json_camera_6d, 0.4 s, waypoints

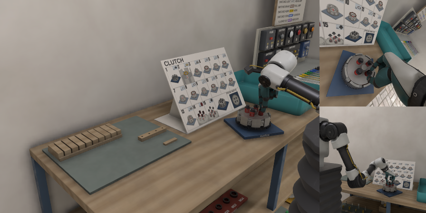R 399 2 1108, 0 93 37, 11 -37 92, 9, tips 16 29 124, 16 60 125, 7 45 63, -11 43 56, -22 42 51. Base. Camera 512, -1 -93 -37
{"arm": {"position": [0.399, 0.002, 1.108], "rotation": [-0.993, -0.042, 0.107, 0.115, -0.369, 0.922], "gripper": 0.009, "thumb": [0.016, 0.029, 0.124], "index": [0.016, 0.060, 0.125], "middle": [0.007, 0.045, 0.063], "ring": [-0.011, 0.043, 0.056], "little": [-0.022, 0.042, 0.051]}, "base": [0.000, 0.000, 0.000]}

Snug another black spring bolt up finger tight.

{"arm": {"position": [0.399, 0.004, 1.109], "rotation": [-0.984, 0.060, -0.170, -0.180, -0.367, 0.912], "gripper": 0.009, "thumb": [0.016, 0.029, 0.124], "index": [0.016, 0.061, 0.125], "middle": [0.007, 0.045, 0.064], "ring": [-0.010, 0.043, 0.057], "little": [-0.021, 0.042, 0.051]}, "base": [0.000, -0.001, 0.000]}
